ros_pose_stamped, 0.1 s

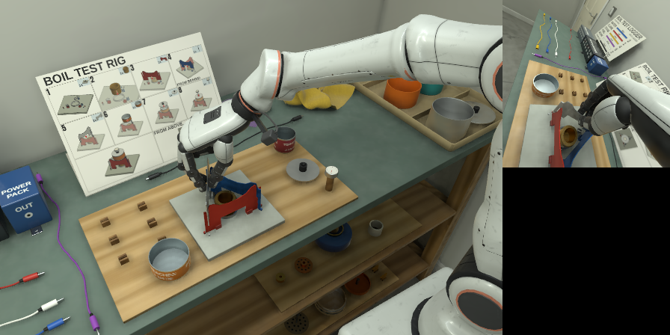R 558 272 976, 4 4 -100, 48 88 5, 0, tips 22 56 176, 34 74 178, 9 75 178, -15 61 79, -31 60 72. Base. Camera -64 503 1629, 64 -35 -68, -49 -87 0
pose: {position: {x: 0.5581, y: 0.2719, z: 0.9761}, orientation: {x: 0.246, y: 0.969, z: 0.023, w: 0.013}}
gripper: {position: 0.0000}
thumb: {thumb_x: 0.0215, thumb_y: 0.0559, thumb_z: 0.1764}
index: {index_x: 0.0335, index_y: 0.0737, index_z: 0.1782}
middle: {middle_x: 0.0090, middle_y: 0.0750, middle_z: 0.1776}
ring: {ring_x: -0.0146, ring_y: 0.0613, ring_z: 0.0793}
little: {little_x: -0.0313, little_y: 0.0595, little_z: 0.0721}
base: {forward: 0.0000, left: 0.0000, turn_left: 0.000}

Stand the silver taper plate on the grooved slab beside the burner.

pose: {position: {x: 0.5565, y: 0.2718, z: 0.9589}, orientation: {x: 0.246, y: 0.969, z: 0.020, w: 0.029}}
thumb: {thumb_x: 0.0228, thumb_y: 0.0683, thumb_z: 0.1721}
index: {index_x: 0.0319, index_y: 0.0666, index_z: 0.1754}
middle: {middle_x: 0.0081, middle_y: 0.0695, middle_z: 0.1751}
ring: {ring_x: -0.0149, ring_y: 0.0618, ring_z: 0.0789}
little: {little_x: -0.0306, little_y: 0.0594, little_z: 0.0721}
base: {forward: 0.0000, left: 0.0002, turn_left: 0.000}
